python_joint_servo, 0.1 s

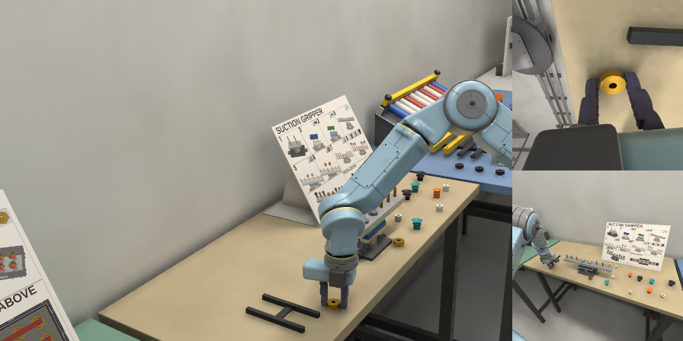R joints -8 49 33 94 -48 56 -65, 547 264 16, 0 0 -100, 97 26 0, 30. Torso joints 498. Base. Camera 28 1241 715, 56 -76 -34, -81 -58 -5
arm.servo_j([-0.134, 0.848, 0.572, 1.641, -0.839, 0.970, -1.136])
arm.gripper.move(0.030)
torso.move(0.498)
base.move(0.000, 0.000, 0.000)

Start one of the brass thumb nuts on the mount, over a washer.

arm.servo_j([-0.136, 0.855, 0.570, 1.632, -0.841, 0.970, -1.136])
arm.gripper.move(0.028)
